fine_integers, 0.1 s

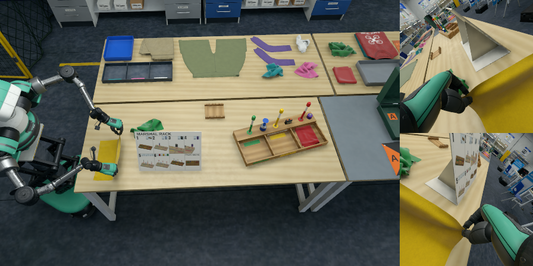R 594 -224 108, 0 10 -100, 100 1 0, 0, tips 12 42 124, 17 50 125, 7 45 63, -10 43 56, -22 42 51. L 595 56 113, 0 -11 -99, -100 0 0, 0, tips 17 -39 123, 17 -51 124, 7 -45 63, -10 -43 56, -22 -42 51. Base. Camera 1101 -983 1725, 3 53 -84, 100 -4 0
59378,-22416,10776,-21643,-21785,-1096,0,1225,4152,12400,1721,5037,12531,654,4494,6255,-1003,4323,5569,-2184,4165,5061,59469,5570,11293,21678,-21611,1185,0,1652,-3943,12347,1710,-5123,12399,651,-4486,6287,-983,-4280,5568,-2170,-4185,5103,0,0,0

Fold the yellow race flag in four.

59378,-22423,10775,-21643,-21785,-1084,0,1991,7835,10325,2416,1433,10209,655,4471,6317,-995,4281,5567,-2140,4144,5090,59470,5574,11293,21683,-21606,1180,27,1990,-7282,10521,2294,-2125,10495,649,-4489,6281,-1024,-4256,5574,-2105,-4104,5171,-1,2,-2
